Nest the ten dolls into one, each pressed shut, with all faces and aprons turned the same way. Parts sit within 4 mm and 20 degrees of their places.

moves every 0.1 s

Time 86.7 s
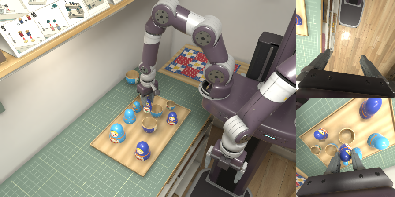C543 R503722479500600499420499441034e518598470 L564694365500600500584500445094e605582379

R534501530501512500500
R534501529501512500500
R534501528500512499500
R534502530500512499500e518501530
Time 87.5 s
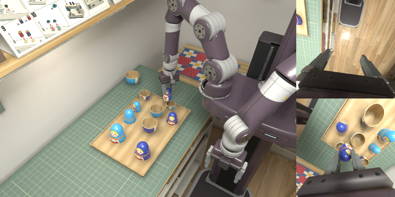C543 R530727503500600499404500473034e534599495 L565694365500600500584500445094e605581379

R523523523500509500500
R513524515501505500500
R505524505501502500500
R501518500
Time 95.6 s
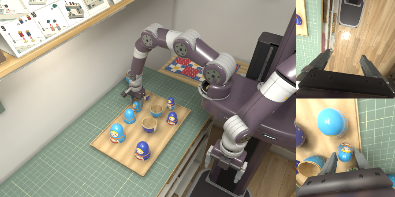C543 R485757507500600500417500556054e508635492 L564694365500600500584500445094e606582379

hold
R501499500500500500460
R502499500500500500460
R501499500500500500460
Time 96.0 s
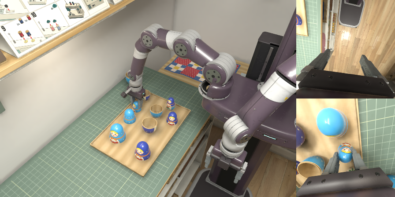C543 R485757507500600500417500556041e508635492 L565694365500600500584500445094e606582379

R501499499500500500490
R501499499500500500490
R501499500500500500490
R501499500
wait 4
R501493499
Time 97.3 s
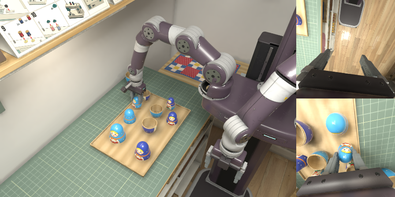C543 R486747507499600500417499556041e509626490 L564694365500600500584500445094e606582379

R518463500500497499500
R530471501500495499500
R539481502499494499500
R543488502499494500500
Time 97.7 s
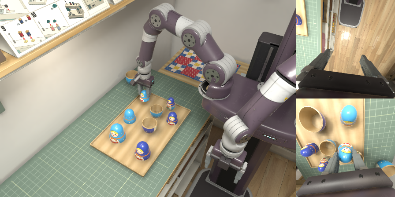C543 R499735507499600500413500549041e516613491 L565694365500600500584500445094e606582379

R544492502500495500500
R545495501500495499500
R545497500500494499500
R544498501500494499500
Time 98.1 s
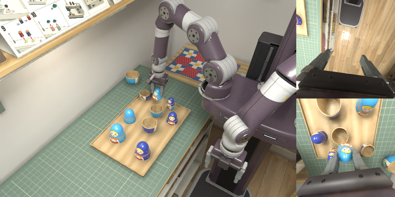C543 R517733508499600500409499541041e526608496 L565694365500600500584500445094e606582379

R545498502500495499500
R544501503500495500500
R540507502500495500500
R525517502500496500500
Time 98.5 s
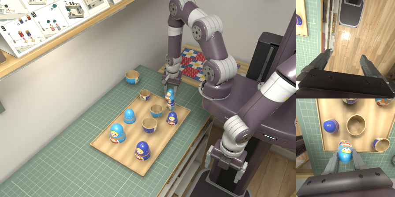C543 R534735509499600500406499535041e537608503 L565694365500600500584500445094e605582379

R509524501
R501524501
R500520500
R500513499
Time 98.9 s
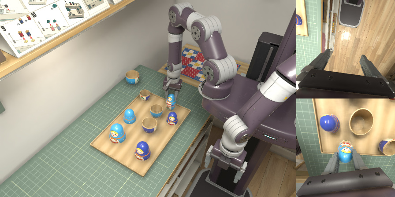C543 R535745509500600500406500534041e537617506 L564694365500600500584500445094e605582379

R500507499
R501502499500500500500
R501500500
hold
hold
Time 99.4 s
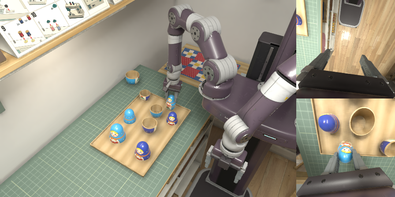C543 R535746509500600500406500534041e536620507 L565694365500600500584500445094e606582379

hold
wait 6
R500499498
R500499497
R500501498
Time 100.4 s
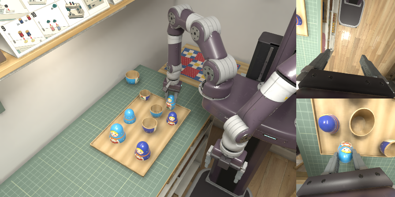C543 R534746509500600500406500534041e536620506 L565694365500600500584500445094e605582379

R500502499
R500502499
R501502498
R501502498
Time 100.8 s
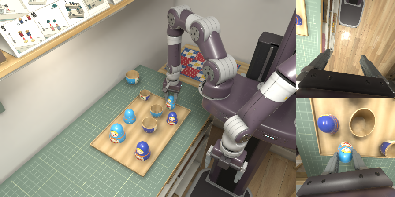C543 R534748509500600500406500534041e536621506 L565694365500600500584500445094e605582379

R501502499
R501503499
R501503499
R501503499
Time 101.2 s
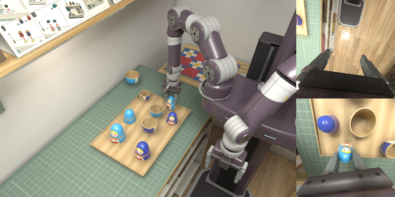C543 R534748509500600500406500534041e536621507 L565694365500600500584500445094e605582379

hold
hold
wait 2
R501501499
R501498499
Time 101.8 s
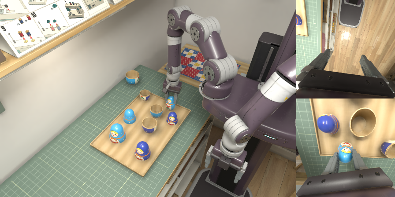C543 R534748509500600500406500534041e536621507 L565694365500600500584500445094e605582379

R501495499
R501492498
R501492499
R500493500
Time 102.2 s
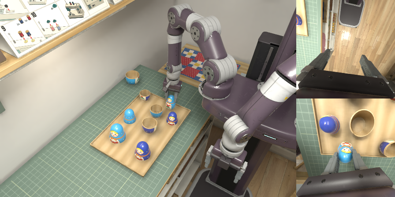C543 R534745509500600500406500534041e536619506 L565694365500600500584500445094e606582379

hold
hold
R501499499
hold
hold
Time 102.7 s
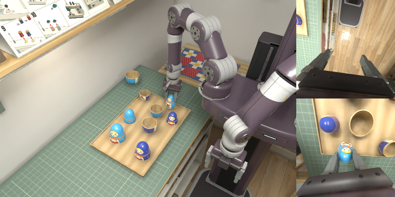C543 R534745509500600500406500534041e536618506 L564694365500600500584500445094e605582379

hold
R500493499
R499486500
R495475503
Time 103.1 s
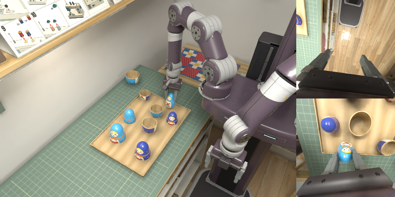C543 R534741509500600500406500534041e536616505 L565694365500600500584500445094e606582379

R489469506500499500500
R479474512
R470483518500498500500
R465490522500498500500
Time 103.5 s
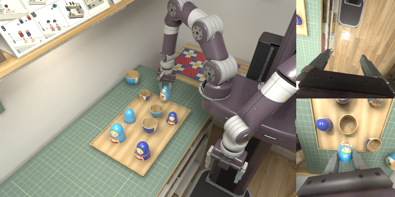C543 R524732515500600500405500532041e535607500 L565694365500600500584500445094e605582379

R463493522500498500500
R463495522500498500500
R463497522500498501500
R464499522500498501500
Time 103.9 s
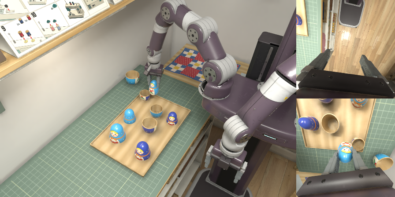C543 R508731524501600499404501529041e528610500 L565694365500600500584500445094e606582379

R466501520
R473506515501499501500
R482510510501499501500
R491510505
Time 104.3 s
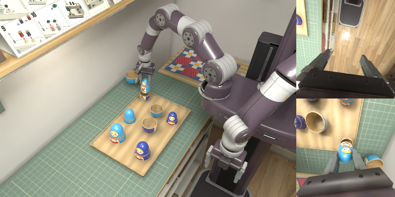C543 R497734530500600499404501528041e523617501 L564694365500600500584500445094e606582379

R498507501
R501503499
hold
hold
hold
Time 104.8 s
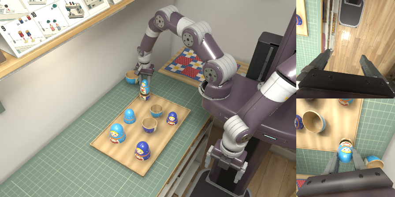C543 R497735530500600500404500528041e522620502 L565694365500600500584500445094e606582379

hold
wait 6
R500503499
R500506499
R500509499
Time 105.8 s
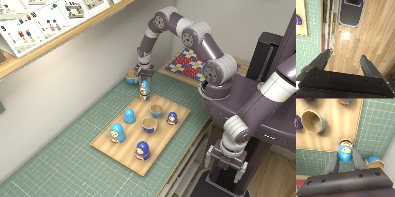C543 R497737530500600500404500528041e522621502 L565694365500600500584500445094e606582379

R500509499
R501510500
R501510500
R502511499
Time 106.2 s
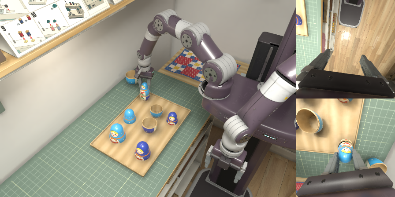C543 R497742530500600500404500528041e521625503 L565694365500600500584500445094e606582379

R501511499
R500510499
R500508499
R501504500
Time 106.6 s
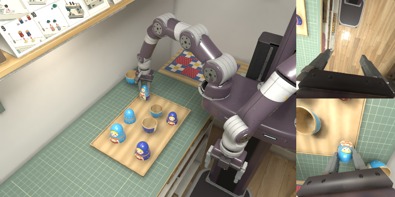C543 R497746530500600500404500528041e520629503 L565694365500600500584500445094e606582379

R501502500
hold
R501500499
hold
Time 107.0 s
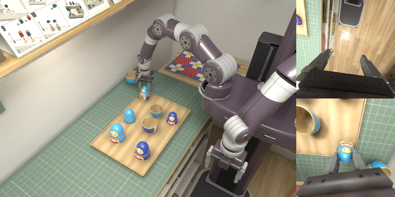C543 R497747530500600500404500528041e520630504 L565694365500600500584500445094e606582379

hold
R501500499500500500514
hold
hold
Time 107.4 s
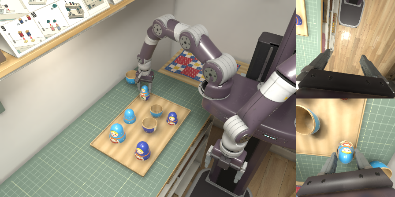C543 R497747530500600500404500528055e520630504 L564694365500600500584500445094e606582379

hold
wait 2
R501493500
R501486499500500500506
R504478496500503500500
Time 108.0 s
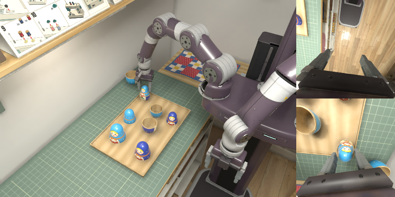C543 R497745530500600500404500528060e521628503 L564694365500600500584500445094e606582379

R509475491500506500500
R517480481500510500500
R525489471500514500500
R528496466500515500500
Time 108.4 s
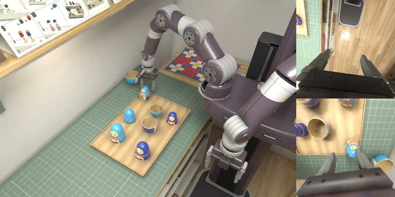C543 R503737523499600500409499541061e524617500 L565694365500600500584500445094e606582379

R529499465499514500500
R530500464499513499500
R530500464499513499500
R529500464500513500500
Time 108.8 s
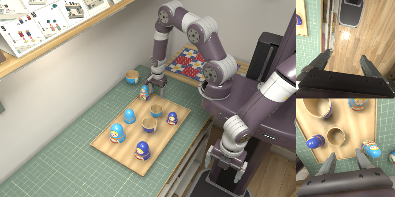C543 R515737508500600500419500558061e526612497 L565694365500600500584500445094e605582379

R528500465500512500500e501496496
R529501465500512500500 Le500500500
R529502465500513499500e500502497
R528505466499513499500 Le502503501
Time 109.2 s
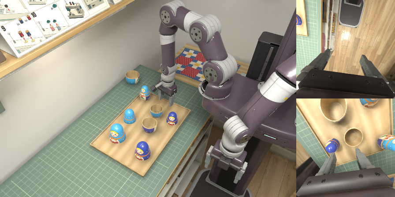C543 R527738494500600501431499572061e527611494 L565694365500600500584500445094e605582379

R526506469499513500500
R519515477500509500500
R510518488500504500500
R504517495
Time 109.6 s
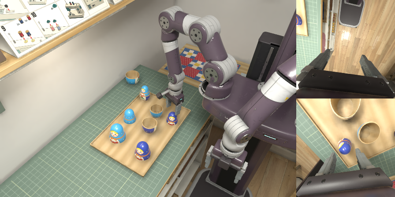C543 R535744484500600500441500581061e526618494 L565694365500600500584500445094e606582379

R501511499
hold
hold
hold
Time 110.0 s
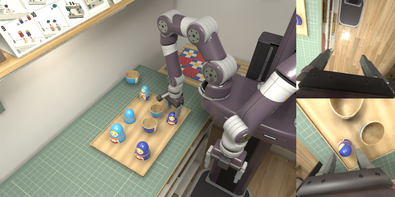C543 R535747484500600500441500581061e525621495 L564694365500600500584500445094e606582379

hold
hold
hold
hold
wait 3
